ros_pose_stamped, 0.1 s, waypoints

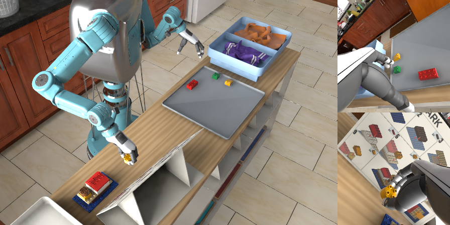R 270 -608 891, 0 0 -100, 92 -40 0, 25, tips 15 24 124, 22 65 126, 4 62 125. L 404 65 950, 0 0 -100, -100 0 0, 96, tips 15 12 123, 21 -106 124, 4 -106 125. Base. Camera 554 -1336 1915, -12 70 -71, 98 20 3
right_pose: {position: {x: 0.2701, y: -0.6082, z: 0.8909}, orientation: {x: -0.837, y: -0.547, z: -0.002, w: 0.001}}
right_gripper: {position: 0.0247}
right_thumb: {thumb_x: 0.0152, thumb_y: 0.0241, thumb_z: 0.1244}
right_index: {index_x: 0.0216, index_y: 0.0653, index_z: 0.1256}
right_middle: {middle_x: 0.0040, middle_y: 0.0623, middle_z: 0.1254}
left_pose: {position: {x: 0.4045, y: 0.0650, z: 0.9496}, orientation: {x: 0.707, y: -0.707, z: 0.000, w: 0.000}}
left_gripper: {position: 0.0960}
left_thumb: {thumb_x: 0.0152, thumb_y: 0.0120, thumb_z: 0.1231}
left_index: {index_x: 0.0212, index_y: -0.1057, index_z: 0.1242}
left_middle: {middle_x: 0.0041, middle_y: -0.1062, middle_z: 0.1253}
base: {forward: 0.0000, left: 0.0000, turn_left: 0.000}

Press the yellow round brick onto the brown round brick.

right_pose: {position: {x: 0.2105, y: -0.6846, z: 0.8910}, orientation: {x: -0.834, y: -0.553, z: -0.001, w: 0.000}}
right_gripper: {position: 0.0100}
right_thumb: {thumb_x: 0.0161, thumb_y: 0.0343, thumb_z: 0.1224}
right_index: {index_x: 0.0211, index_y: 0.0585, index_z: 0.1237}
right_middle: {middle_x: 0.0042, middle_y: 0.0588, middle_z: 0.1242}
left_pose: {position: {x: 0.4052, y: 0.0646, z: 0.9503}, orientation: {x: 0.707, y: -0.707, z: 0.000, w: 0.000}}
base: {forward: -0.0001, left: -0.0001, turn_left: 0.000}
